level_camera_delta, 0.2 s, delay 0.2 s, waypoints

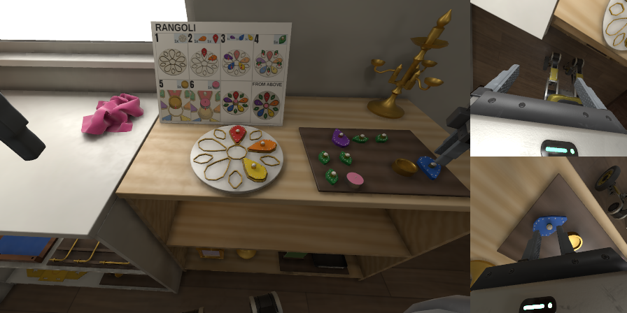R 511 326 319, 0 100 0, -59 0 -81, 32. L -258 119 120, 0 100 0, 98 0 18, 110. Base. Head -10 46. Camera 383, 0 72 69, 100 0 0

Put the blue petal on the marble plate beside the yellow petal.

R500504500500499500500 L500500500 B500500500 E501500
